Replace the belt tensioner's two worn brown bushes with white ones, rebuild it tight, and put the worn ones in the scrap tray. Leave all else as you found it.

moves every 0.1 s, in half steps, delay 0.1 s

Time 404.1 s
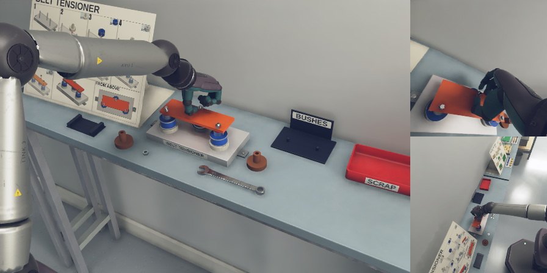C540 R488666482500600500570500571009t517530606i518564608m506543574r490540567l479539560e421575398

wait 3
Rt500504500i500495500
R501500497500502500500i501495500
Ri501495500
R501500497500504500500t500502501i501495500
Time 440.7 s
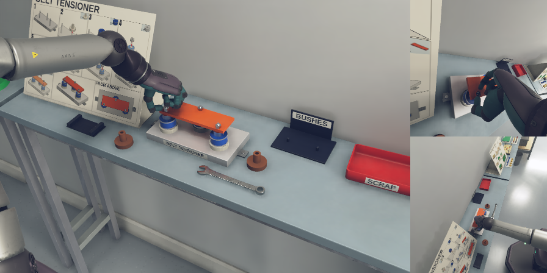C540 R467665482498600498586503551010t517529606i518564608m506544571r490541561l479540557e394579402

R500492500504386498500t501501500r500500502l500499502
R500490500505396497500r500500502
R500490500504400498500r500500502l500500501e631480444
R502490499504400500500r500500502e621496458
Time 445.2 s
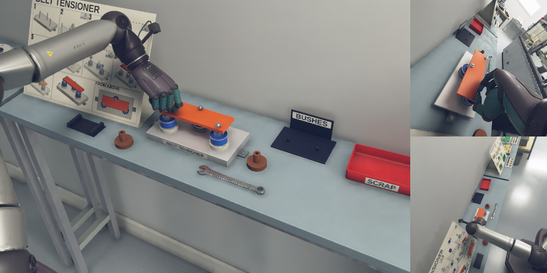C540 R466665482500600501579500439002t516534606i518558608m506545563r490543556l478541551e388607427

R500500500
hold
Rt502508496i502491494
R500500500498494501500t501503499i501496498
R500498500500486500500t500499500i500501500
R500496500500464500500t500497501i500503500
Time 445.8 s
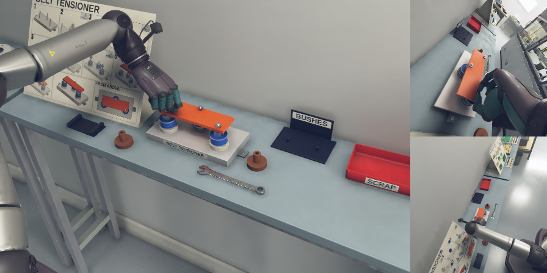C540 R466665482500600500578500438002t516534606i518558608m506545563r490543556l478541551e388608427

R499496498500440500500t500494501i499505500
R501494497500410500500t500497500i499506500m500500501
R502496495500388500500m500499505r500497503l501498503
R503498496500372500500t501500500m500499506r500498506l501498505
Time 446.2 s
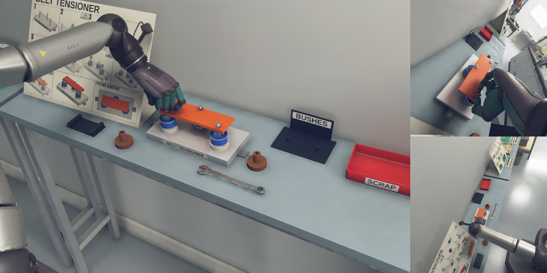C540 R466664483499600500595501468009t516530607i518563608m506544563r490543556l478541551e383598419

R501500497499364498500t501500500m500500506r500499505l500499504
R501500497499360498500i500500499m500500506r500500503l500500502
R499500498502362499500m500500505r500500502l500500502
R501498497504372498500m500500504r500500502
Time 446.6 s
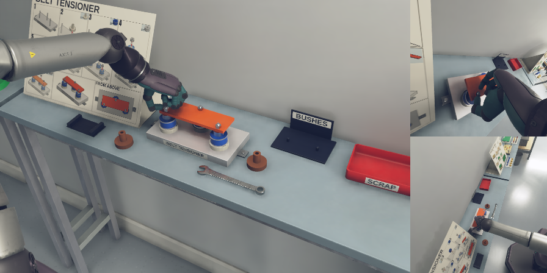C540 R467665482498600499595502532009t517530606i517565608m506544570r490541561l478540555e388584407

R500492500505386497500r500500502
R500490500505396497500r500500502l500500502
R500490500504400498500r500500502e633478443
R501490502504400500500r500500502e624494456
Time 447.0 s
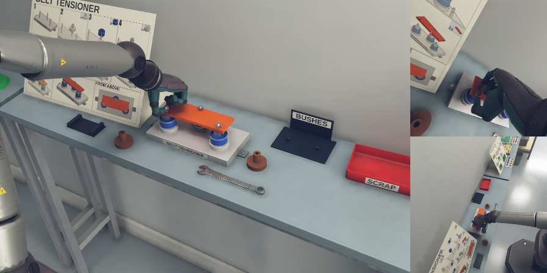C540 R467666482499600498550502587009t517530606i518565607m507544574r490540564l478539558e416571391

R501490502503396501500l501500501
R501492502504384503500
R501492502504374503500
R501492502504364503500
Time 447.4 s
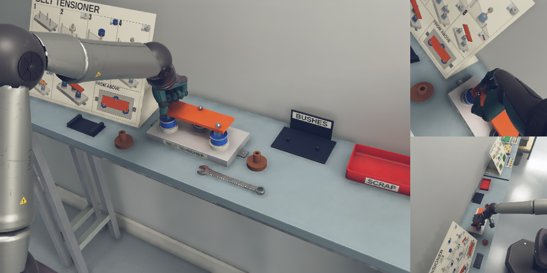C540 R466665483501600498493502600009t517530606i518565607m507544574r490540566l479539559e435573388

R502494499504366503500
R502500499502378504500
R503504496502402504500
R503504496500436504500
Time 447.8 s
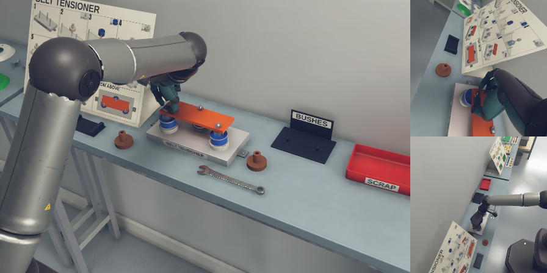C540 R466665484501600500430501571009t517530606i518565607m507544574r490540566l479539559e449583395

hold
hold
hold
hold
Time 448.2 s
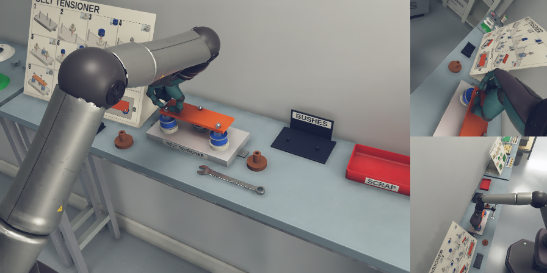C540 R467665483500600500417500556009t517530606i518565607m507544574r490540566l479539559e452587397

R499500498500502500500t500502500i500498500
R499500498500504500500t500505500i500495500
R499500498500508500500
R501498497500514500500i500495500
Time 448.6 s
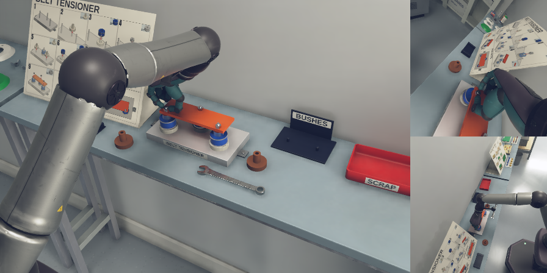C540 R467665483500600500418500557004t517534606i518561608m507544574r490540566l479539559e452586397

R501498497500532500500i500495500
R500498496502552499500t500496500i500498500
R500498496502582499500t501501498i501497498m500500499
R502498495502606499500t501506496i501494496m500500497r500500497l500500498e424438459
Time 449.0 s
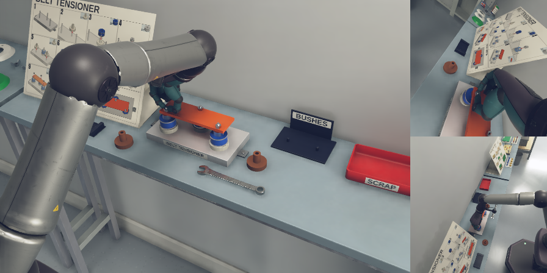C540 R467665483500600500434500575004t517532606i518558608m507544574r490540566l479539559e448581393

R502498495500622500500t501510495i502491494
R502498495500628500500m500500497r500500497l501500497
R502498495502622499500t501510496i502489495m500500497r500500497
R499498494502614499500m500500497l501501498
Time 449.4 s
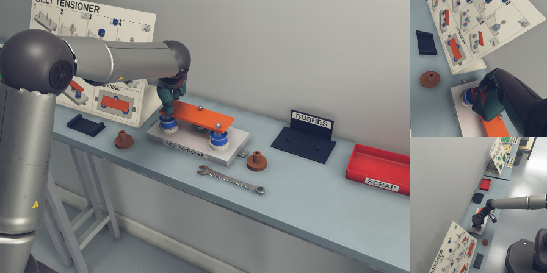C540 R467666483500600499488501599002t518534606i519559607m507544571r490540563l479539557e437574389

R499500494502606499500m500500497r500500497l500500498
R498500496502600499500i502489494m500500497l500500498
R498500496502596499500m500500497r500501497l500500498
R496502497499600498500e350536567
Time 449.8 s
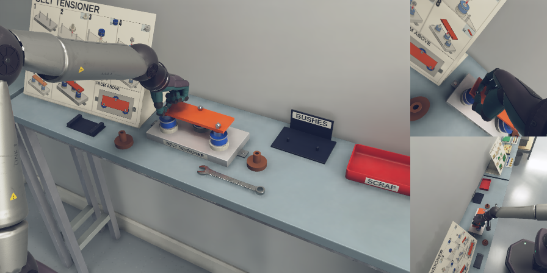C540 R467665482499600500551501586002t518534606i518558608m507544566r490541559l479540554e414571392

R496500497499608498500m500500497r500501498l500501498
R496500497499616498500
R497498499498624496500m500501498r499501498
R497498499498630496500
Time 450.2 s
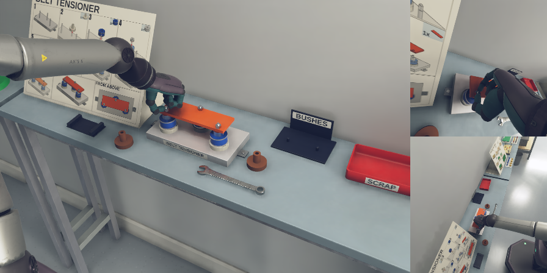C540 R467665482498600500587502549002t518534606i518558608m507544563r490541557l479541552e396577401

R496498500498632496500l500501499
R496498500498628496500
R496498502498620496500
R496500502497602499500e527592576
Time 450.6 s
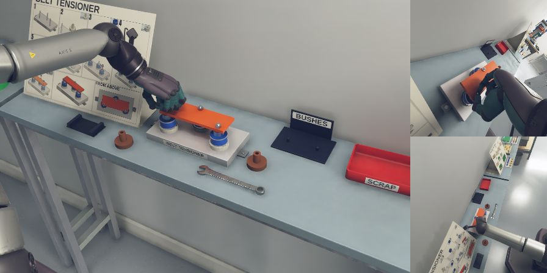C540 R466665482499600501596501472002t517534606i518558608m507545563r490542556l478542551e383599419

R498500501497580499500
R497500499498556501500
hold
hold
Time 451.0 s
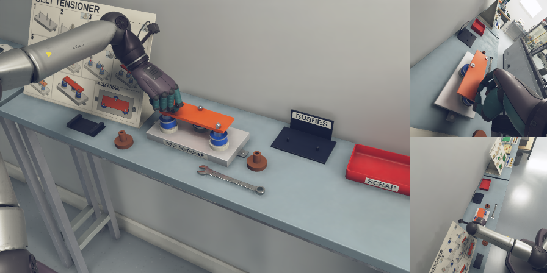C540 R466665482500600501580500440002t517534606i518558608m507545563r490542556l478542551e387607426

hold
hold
hold
R500500500498494501500t501506497i501494496
R500498500500486500500t500501500i500499500
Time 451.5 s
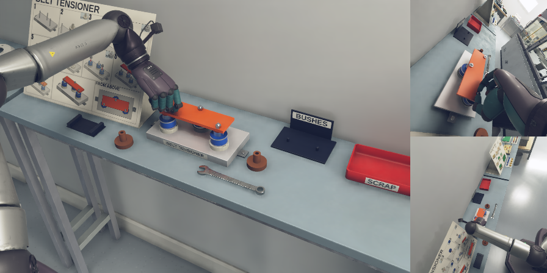C540 R466665482500600500578500438002t517534606i518558608m507545563r490542556l478542551e388608427

R500496500500462500500t500498500i500502500
R499496498500436500500t500495501i499504500
R501496497500406500500t500495500i499505500
R500496496500384500500t500498500i499505500m500499503r500499502l500499501
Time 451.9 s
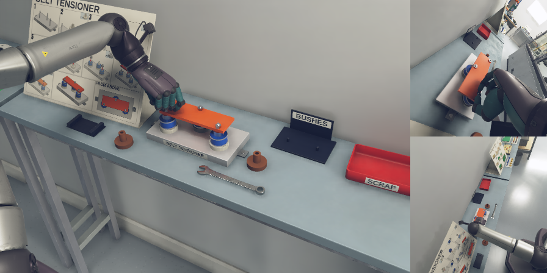C540 R466665482499600500590501456007t517531607i518561608m507545563r490542556l478542551e385605424

R503498496499370498500m500499506r501497503l501497503
R501500497499364498500t501500500r500499506l501498505
R501502497501362497500m500500506r500500504
R499500498502362499500m500500506r500500503l500500502
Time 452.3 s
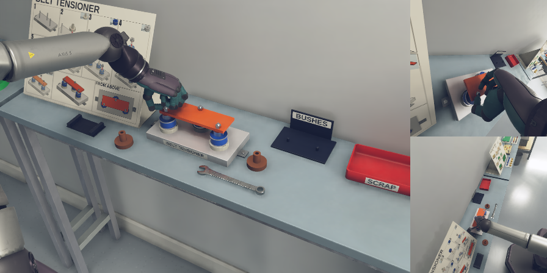C540 R467665482498600499594502534009t517530606i517565608m507544569r490540561l479539555e388584407

R499496498504374498500r500500502l500500502
R500492500504386498500r500500502
R500490500504396498500r500500502
R500490500504400498500r500500502l500500502
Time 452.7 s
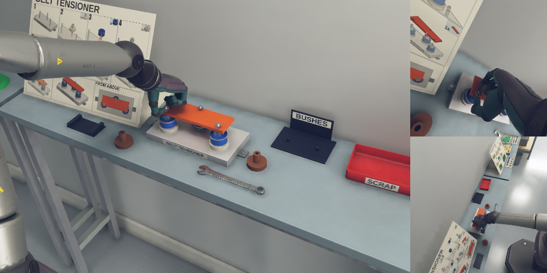C540 R467666482499600498560502580009t518530606i517565608m507543574r490540563l478539557e406573396

R500490500504400500500r500500502e624496456
R501490502504396500500
R501492502504384503500r500500501l501500501
R501492502504372503500
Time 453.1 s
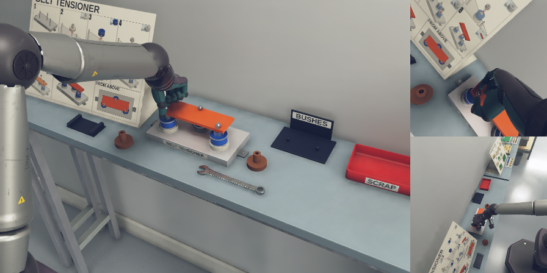C540 R467665483501600498508502600009t518530606i517565608m507543574r490540565l478539559e426571388

R501494502504364503500
R502496499505366504500
R502500499502380504500
R503504496502404504500
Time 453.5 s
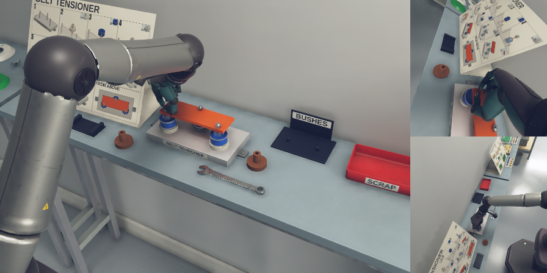C540 R466665483501600499441501580009t518530606i517565608m507543574r490540566l479539560e444578391

R503502496502440504500
R502502495
hold
hold
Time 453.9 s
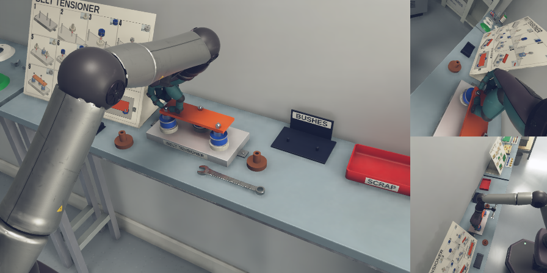C540 R467666483500600500417500556010t518530606i517565608m507543574r490540566l479539560e452586397

hold
Rt500503500i501496500
R500498500500504500500t500505500i501494500
R499498498500508500500
R501498497500514500500i501494500
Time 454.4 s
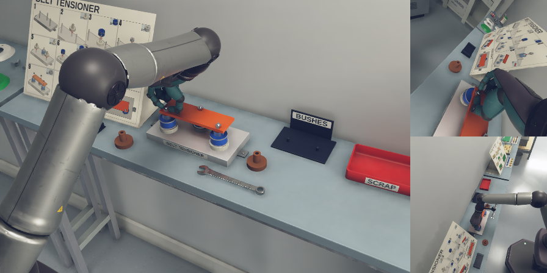C540 R467666483500600500417499556005t518532606i518561608m507543574r490540566l479539560e452586397

R501498497500530500500i500499500
R501498497500552500500t500500498i500496497l500500499
R501500497499582498500t501505496i501493495m500500497r500500497l500500498e444448467
R502498495500606500500t501508495i502490494l501500497
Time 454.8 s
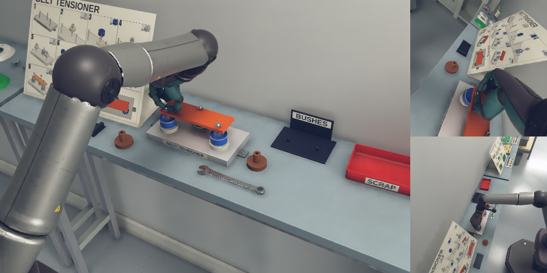C540 R467666483500600500426500567002t517534606i518559608m507544574r490540566l479539559e450584394

R502498495500622500500m500500497r500500497
R501498493500628500500t501510496i502489495m500500497r500500497l501500497
R499498494502624499500m500500497r500500497
R499500494502616499500m500500497r500500497l500500498
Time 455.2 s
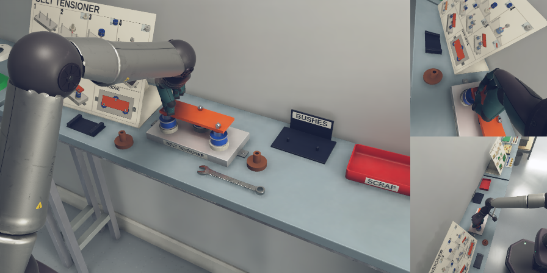C540 R467666483500600499479501598002t518534605i518558608m507544570r490540562l479539556e437574389

R497500495502606499500i502489494m500500497r500500497l500500498
R497502495502600499500
R498502496502596499500m500500497r500501498l500501498e360516552
R496502497500600500500
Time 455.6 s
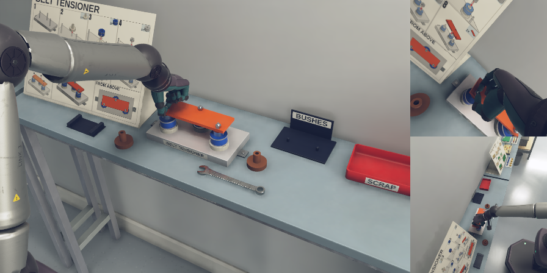C540 R467666482499600499539501592001t518534606i518558608m507544566r490540559l479539553e419571390

R496502497499608498500
R496500497498616496500t501509496m500501498r499501499l500501499
R496498497498624496500
R496498500498630496500
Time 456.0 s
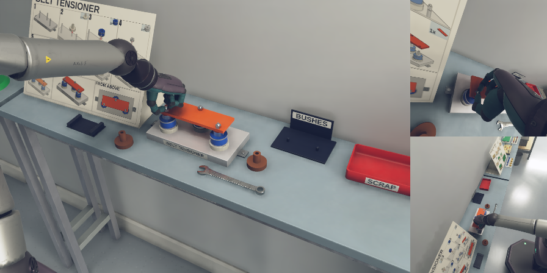C540 R467666482498600500583502556002t518534605i518558608m507544564r490541557l479540552e396578401

R496498500498632496500r500501499l500501499
R496498502498628496500
R496500502498620496500
R496500502499604498500
